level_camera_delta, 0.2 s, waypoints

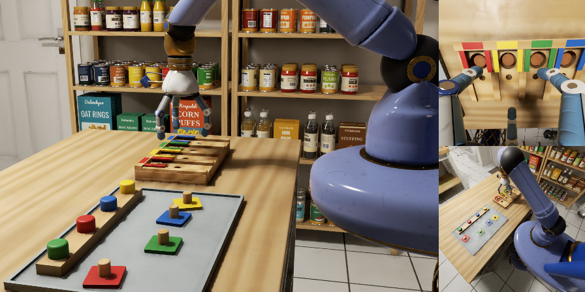R -94 285 1159, -1 100 1, 68 0 73, 103, tips 0 -63 147, 49 28 147, -51 30 147. Base. Camera 384, 0 27 96, 100 0 0

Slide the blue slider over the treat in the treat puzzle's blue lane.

R501500445499502499482t500508500i489494500m509494500 B500500500
